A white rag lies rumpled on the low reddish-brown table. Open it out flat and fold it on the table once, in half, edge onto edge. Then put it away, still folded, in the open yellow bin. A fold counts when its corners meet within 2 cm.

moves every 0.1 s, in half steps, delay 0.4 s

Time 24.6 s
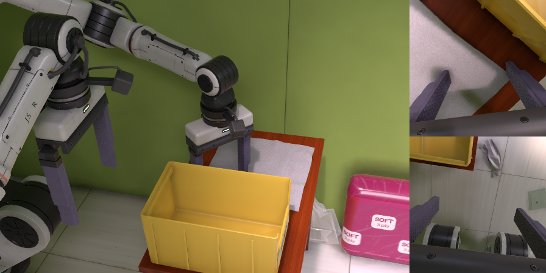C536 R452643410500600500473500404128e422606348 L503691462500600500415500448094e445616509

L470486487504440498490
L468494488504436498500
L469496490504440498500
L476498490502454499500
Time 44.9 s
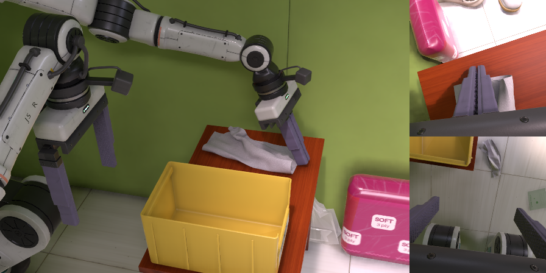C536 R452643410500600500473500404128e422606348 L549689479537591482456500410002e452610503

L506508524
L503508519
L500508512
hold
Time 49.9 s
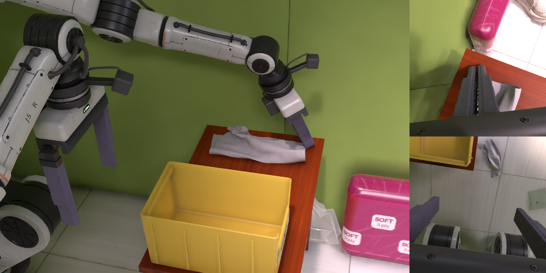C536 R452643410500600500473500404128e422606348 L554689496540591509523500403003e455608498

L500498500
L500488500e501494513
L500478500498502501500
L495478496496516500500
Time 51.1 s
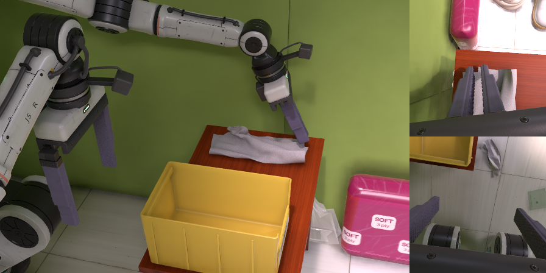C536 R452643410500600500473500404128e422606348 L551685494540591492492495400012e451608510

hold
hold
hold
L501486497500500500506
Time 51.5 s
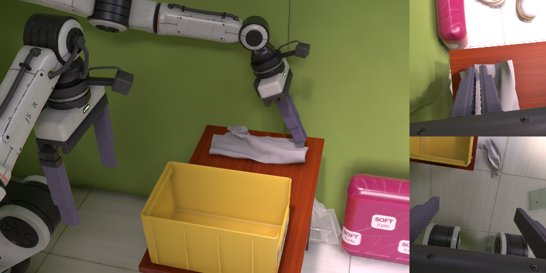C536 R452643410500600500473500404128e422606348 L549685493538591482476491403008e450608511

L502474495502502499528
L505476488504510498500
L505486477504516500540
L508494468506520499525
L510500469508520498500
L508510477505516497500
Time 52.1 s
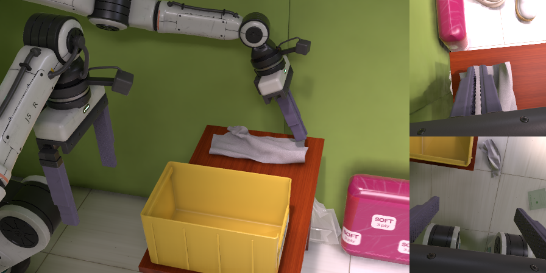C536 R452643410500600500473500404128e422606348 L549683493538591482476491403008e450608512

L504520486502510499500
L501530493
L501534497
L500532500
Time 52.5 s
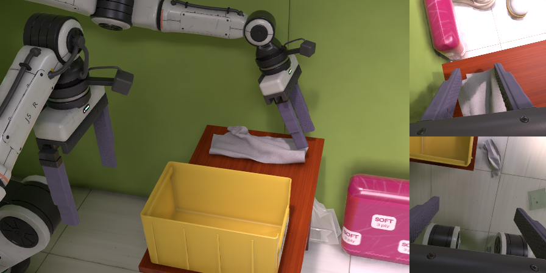C536 R452643410500600500473500404128e422606348 L551680487536591481462496408056e453606508

L501524502
L500518500
L500512500
L498510501
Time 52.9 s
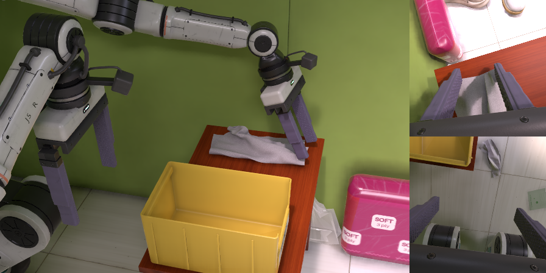C536 R452643410500600500473500404128e422606348 L552686485536591480458497409056e455606502

hold
L496510500
hold
L496510500501500502508
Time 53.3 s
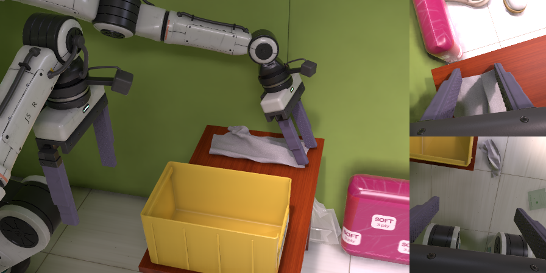C536 R452643410500600500473500404128e422606348 L552689485536591481458497409056e456606499

L494510497501502502500
L492510493500504500516
L491510491
L489510492499502503516
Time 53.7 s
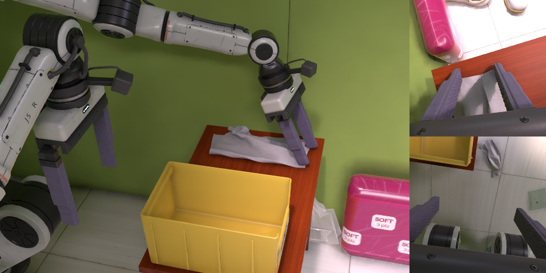C536 R452643410500600500473500404128e422606348 L552689485537591481458498409056e456606499

L489510492499502503500
L489510492499502503508
L489510492499502503500
L490510494499502503500
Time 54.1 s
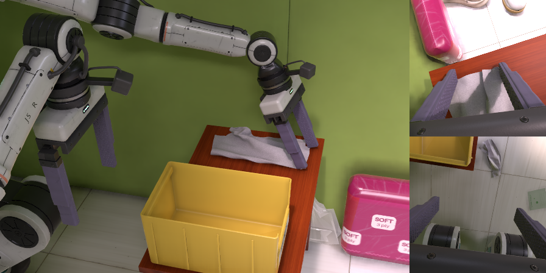C536 R452643410500600500473500404128e422606348 L552689484537591481456499410072e454607500

L490510494
hold
hold
L494494497
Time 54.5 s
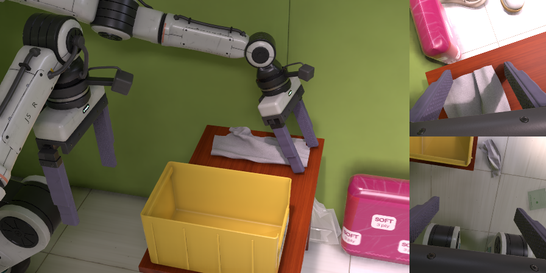C536 R452643410500600500473500404128e422606348 L551689482537591481455500411088e454608501

L495480498499500503478
L504476507500498500500
L508482514500494500466
L511490517500492500500
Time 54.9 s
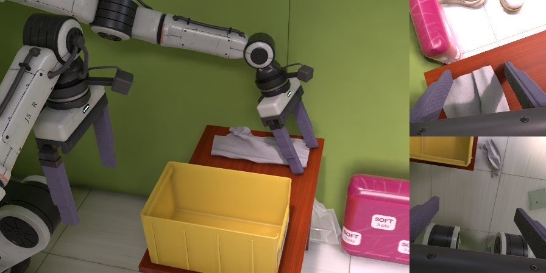C536 R452643410500600500473500404128e422606348 L550689482537591481455500411088e453609502

L512496518502492499500
L510504510
L505510504
L501518502
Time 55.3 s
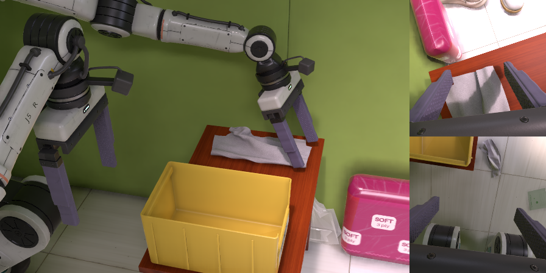C536 R452643410500600500473500404128e422606348 L551685483536591482456500410088e453608504

L500524500
L500522500
L500516500
L498512501
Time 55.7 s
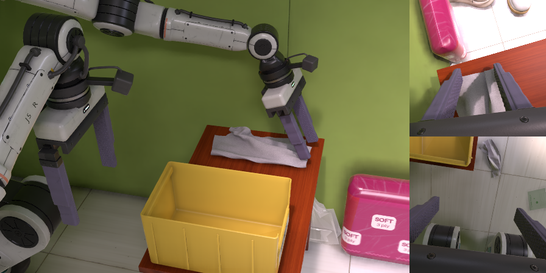C536 R452643410500600500473500404128e422606348 L552686485537591484460500409054e455606502

hold
L498512501503498501500
hold
hold
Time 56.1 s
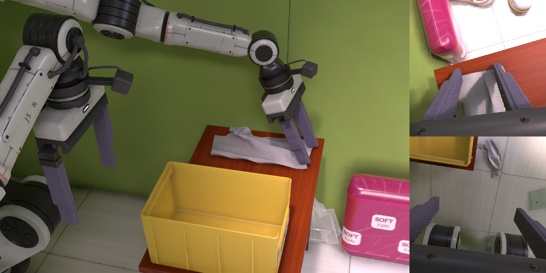C536 R452643410500600500473500404128e422606348 L553689485538591483460500409054e455606499

hold
L495512498502502499508
L493512495502504499515
L492512493501504502500
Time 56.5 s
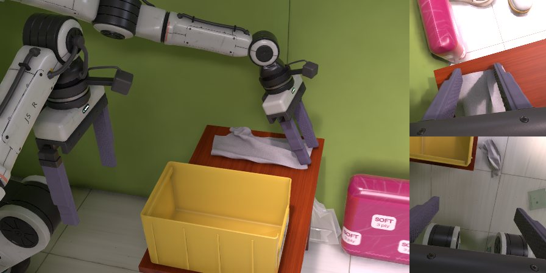C536 R452643410500600500473500404128e422606348 L553689485538591484460500408054e456606498

L491512491501504502523
L490512490501504502500
L489512492501504502508
L489512492
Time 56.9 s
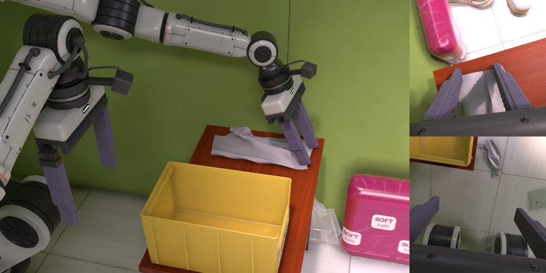C536 R452643410500600500473500404128e422606348 L553689485538591483459500409053e455607500

L490512494504502503500
hold
L495512498503502501500
hold
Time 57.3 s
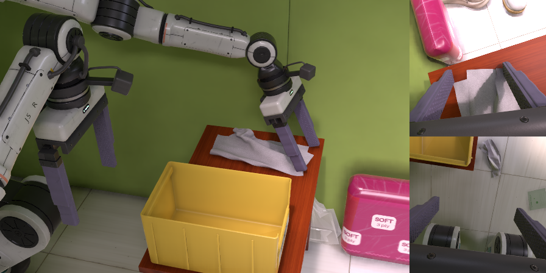C536 R452643410500600500473500404128e422606348 L552689483537591481456499410084e454608500

hold
L494498501503500501497
L495486498503502501490
L498480492501506502479
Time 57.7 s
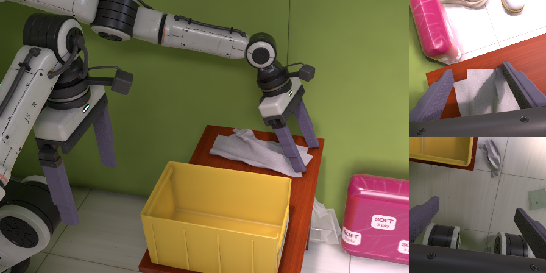C536 R452643410500600500473500404128e422606348 L551689482537591481456500410084e454608501

L500484484500510500477
L500492479500512500500
L500498479500512500500
L501500486500508500500
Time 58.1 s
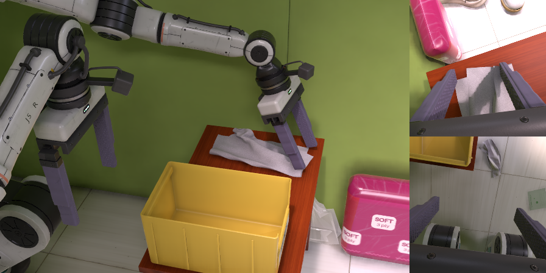C536 R452643410500600500473500404128e422606348 L550687482536591482455500411064e453609503

L500506496500504500500
L499516498
L499522498
L499520498
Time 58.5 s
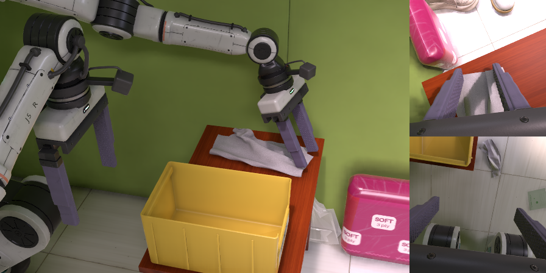C536 R452643410500600500473500404128e422606348 L550686477535591479447500415050e454608501

L501514502
hold
L498510501
hold
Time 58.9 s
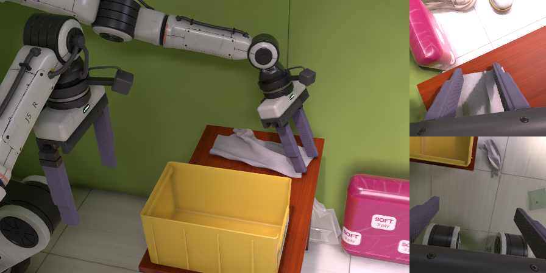C536 R452643410500600500473500404128e422606348 L550689477534591478446500416050e455608498

hold
L495510498501502502506
L494510497501504502513
L493510495503506501500
L490510494502506499520
L490510494
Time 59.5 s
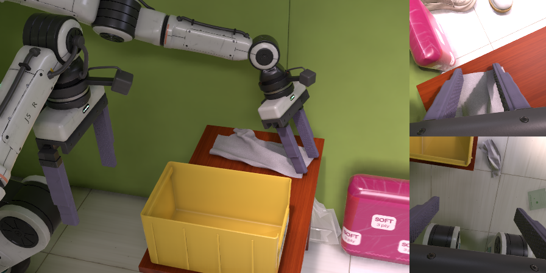C536 R452643410500600500473500404128e422606348 L551689477534591477446499416051e455607497

L490512494501502502506
L490510494501504502500
L491510496
L493510499503502501500
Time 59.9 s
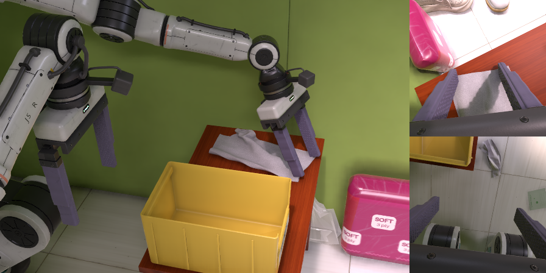C536 R452643410500600500473500404128e422606348 L550689476534591476443500418070e455608498

hold
hold
hold
L495502503
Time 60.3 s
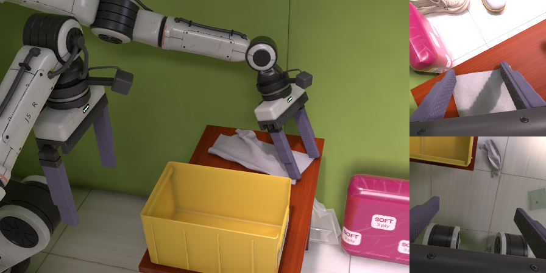C536 R452643410500600500473500404128e422606348 L549689474533591475442499419076e454609499

L493490504503500501492e499496519
L490474510504500503500e493494533
L482460517505498504490e488496545
L462466535508496507500e478498560
L445474549514494508483
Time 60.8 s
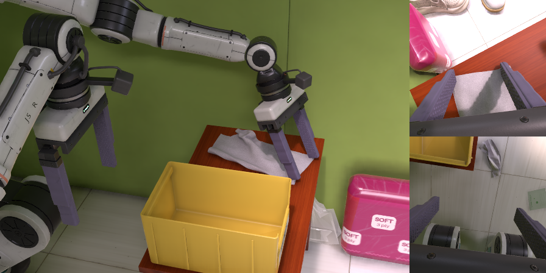C536 R452643410500600500473500404128e422606348 L548689474533591475441500419076e454609500

L433482560517492514500
L427486563518492515494
L425490566519492517500
L424496565516494521497
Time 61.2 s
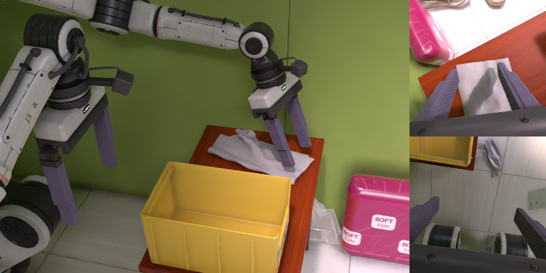C536 R452643410500600500473500404128e422606348 L544682479531593480443502418066e451608510

L424502560514494522500
L429504553513494523500
L443506538509494520500
L463504525506496515500
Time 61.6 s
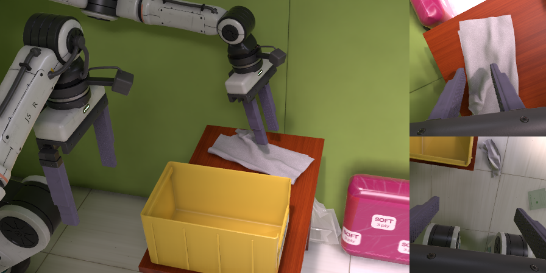C536 R452643410500600500473500404128e422606348 L528679492522597495448508415043e443607523

L482504512
L496502505500500504500
L500500500
hold
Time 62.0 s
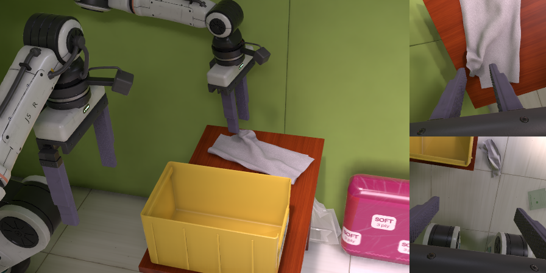C536 R452643410500600500473500404128e422606348 L514679503509599504450508414040e439605530

L502500499500498500493
L507502496500484500500
L513504491502468499485
L520506487502450499500
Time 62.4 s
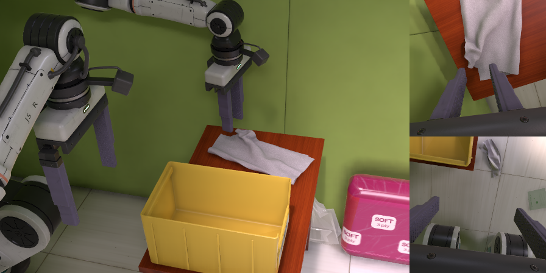C536 R452643410500600500473500404128e422606348 L511680505503600506450507413040e440604530

L527506483500434500478
L529508482500428500500
L531506481502426499491
L531506481502426499500
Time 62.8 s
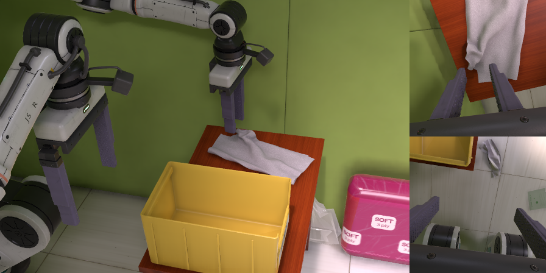C536 R452643410500600500473500404128e422606348 L512680504503600506458507410040e441605527

L529508482502430499500
L526514486502436499500
L523520487502446499500
L513528491502468499500
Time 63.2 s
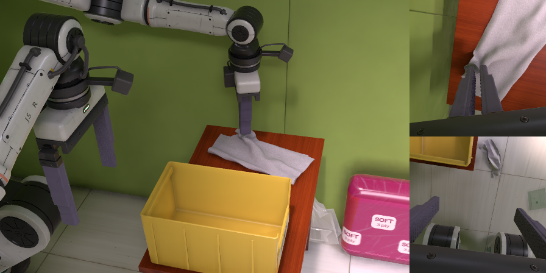C536 R452643410500600500473500404128e422606348 L519682500498600507514507401008e448607516

L505534497502488499500
L503528501
L503518501
L502508499
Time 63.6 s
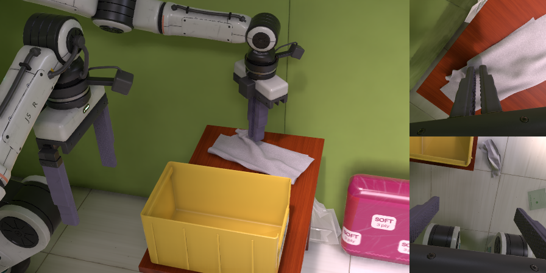C536 R452643410500600500473500404128e422606348 L524685497495600507559509420008e454605503

hold
hold
L494508506496500497512
L491508509493500495524
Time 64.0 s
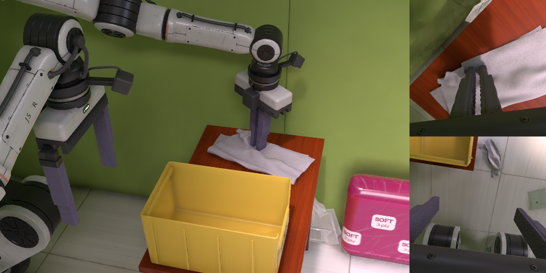C536 R452643410500600500473500404128e422606348 L525690496494600507563509423008e456605498

L487506514494500497500e478512547
L487506514495500498536
L488506511
L487506509497502499513
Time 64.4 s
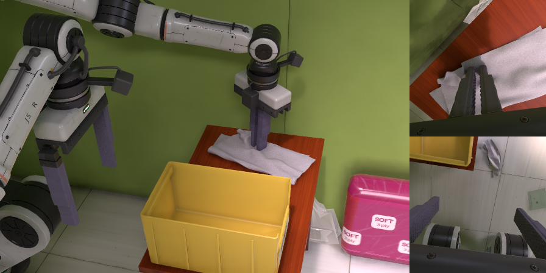C536 R452643410500600500473500404128e422606348 L525690496497600505563506423008e455606500

L486506512
L488506511500500500512
L486504512
L486504512499500503511
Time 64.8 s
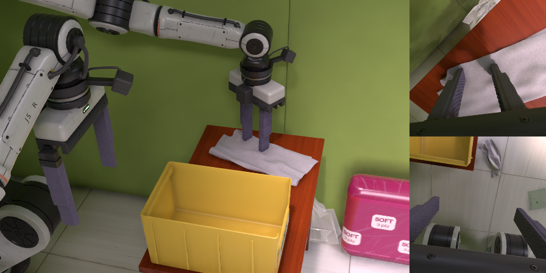C536 R452643410500600500473500404128e422606348 L523690499499600502564502423044e451608508

L486504512
L488506511501502502512
L487504514
L488504511501500502500
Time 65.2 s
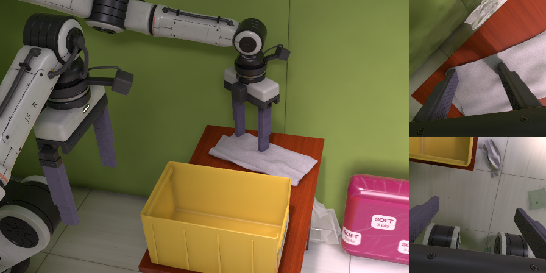C536 R452643410500600500473500404128e422606348 L521690501500600501563501423068e448610513

hold
L494504506
hold
hold
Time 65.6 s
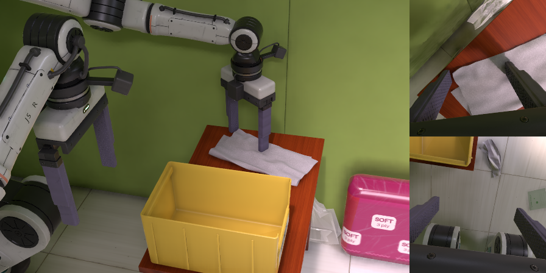C536 R452643410500600500473500404128e422606348 L519690503500600501563500422092e446610516

L496494502
L495484503501502502487
L491472500499510503500
L482470496498522508473
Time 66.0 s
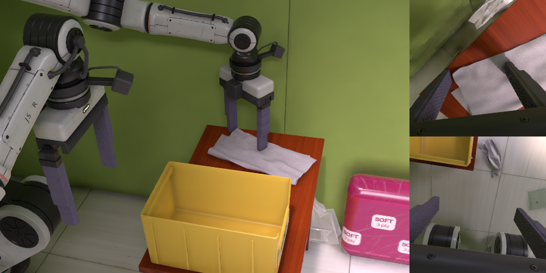C536 R452643410500600500473500404128e422606348 L519690504500600500563500423092e446610517

L472480495498538513500
L464492492497552515478
L458498494495558516500
L458500494494560517489
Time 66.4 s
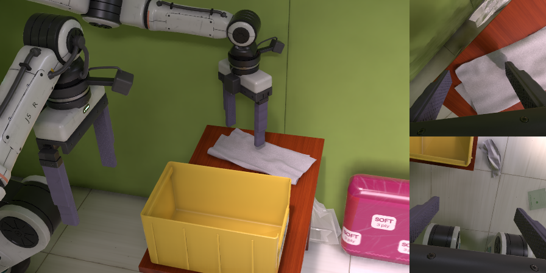C536 R452643410500600500473500404128e422606348 L517686504498600500559501419084e445609518

L455500493494560517500
L459500493495556516500
L468500495496544514500
L479500495499528510500
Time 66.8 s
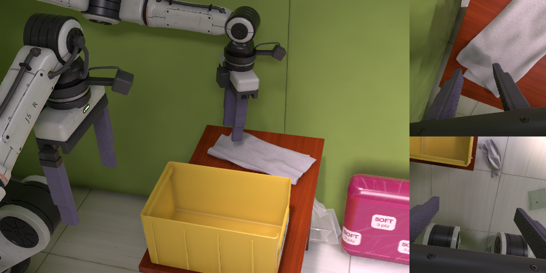C536 R452643410500600500473500404128e422606348 L509684503487599500523503403041e445608520

L488500500500514504500
hold
hold
hold
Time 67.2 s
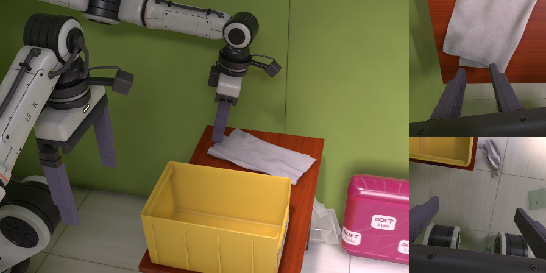C536 R452643410500600500473500404128e422606348 L502684501478598503487500401040e445608520

L502510499
L500520500500498500500
L498526501
L498524501
L500518500
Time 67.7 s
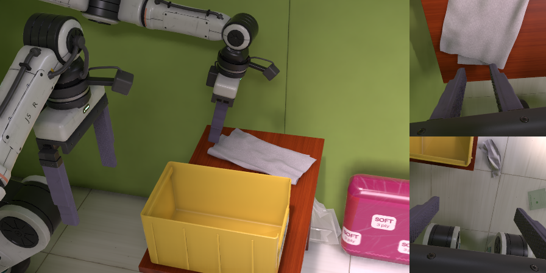C536 R452643410500600500473500404128e422606348 L500684501477597504481500402040e445608520

L502510499
L500508500
hold
hold
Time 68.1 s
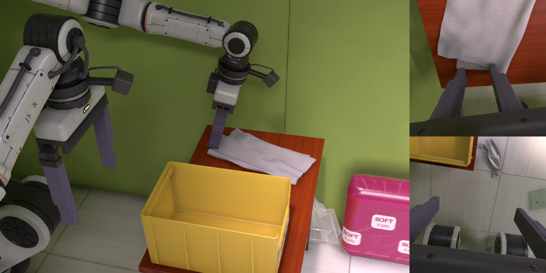C536 R452643410500600500473500404128e422606348 L500689501476597504482500402040e445610518

L496508497500508500507
L495508496500516500514
L493508495501518502500
L492506493501516502509
L490506494501514502500
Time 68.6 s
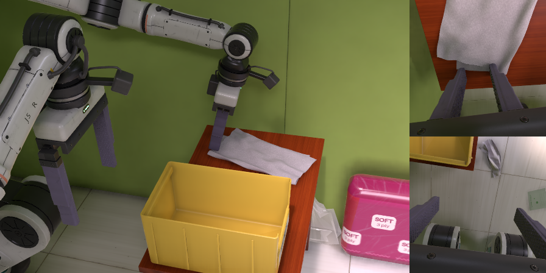C536 R452643410500600500473500404128e422606348 L500690501476597504482500402040e445610518

L491506496503512501508
L491506496503510501500
L493508495500510500500
L494508497
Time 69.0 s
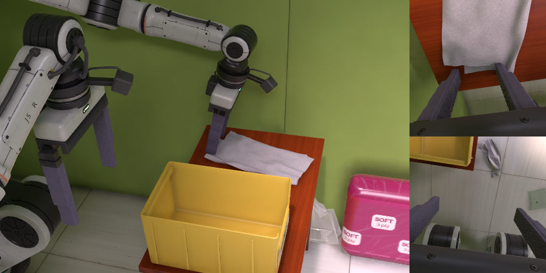C536 R452643410500600500473500404128e422606348 L500690500477597506470499404060e445610518

hold
hold
L494496501
L493486504503500501490
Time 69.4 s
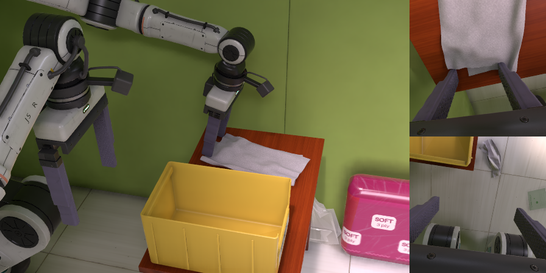C536 R452643410500600500473500404128e422606348 L499690499478597508463499407068e444610519

L508476510499502494490
L523472517493502488463
L539480524488504482500
L550490529485504476500e484482534
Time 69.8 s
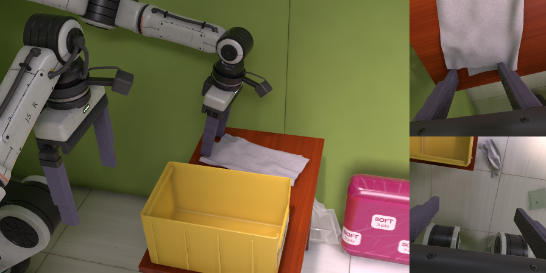C536 R452643410500600500473500404128e422606348 L498689499478597508462499407068e444610519

L546496525486504478500
L532498517491504484500
L516500509
hold
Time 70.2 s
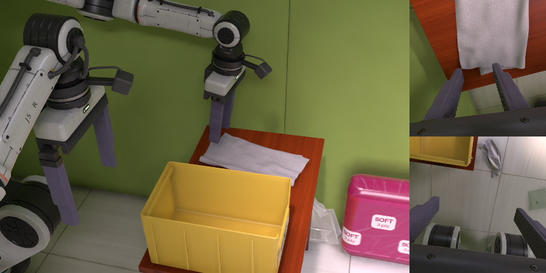C536 R452643410500600500473500404128e422606348 L504684503489599503460498408040e441608525

hold
hold
L496508502500496500490
L492516502502494499500
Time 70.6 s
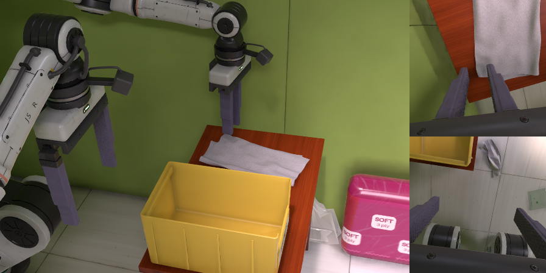C536 R452643410500600500473500404128e422606348 L510684507498600497458497409031e439606529

L492524502502492499500
L492526502502494499500
L496522500
L498516501
L500510500
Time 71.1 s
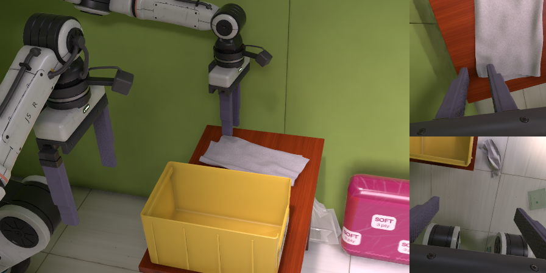C536 R452643410500600500473500404128e422606348 L509686507499600498460497408031e439607529

hold
hold
L500502500500500500490
hold
